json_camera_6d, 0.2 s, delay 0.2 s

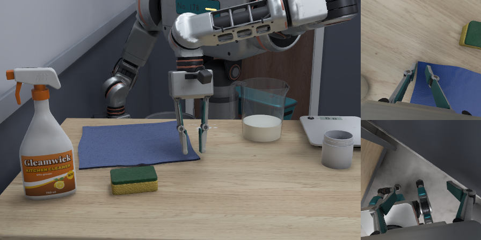R -227 145 1913, 1 95 33, -65 -24 72, 144. L 31 61 1240, 5 99 13, -99 7 -15, 29. Camera 1394, -1 -95 -33
{"right": {"position": [-0.227, 0.145, 1.913], "rotation": [-0.756, 0.224, -0.615, -0.654, -0.238, 0.718], "gripper": 0.144}, "left": {"position": [0.031, 0.061, 1.240], "rotation": [0.153, 0.120, -0.981, -0.987, 0.067, -0.146], "gripper": 0.029}}

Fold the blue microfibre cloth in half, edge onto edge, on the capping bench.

{"right": {"position": [-0.227, 0.145, 1.913], "rotation": [-0.756, 0.224, -0.615, -0.654, -0.238, 0.718], "gripper": 0.144}, "left": {"position": [0.032, 0.064, 1.241], "rotation": [0.154, 0.120, -0.981, -0.987, 0.066, -0.146], "gripper": 0.029}}
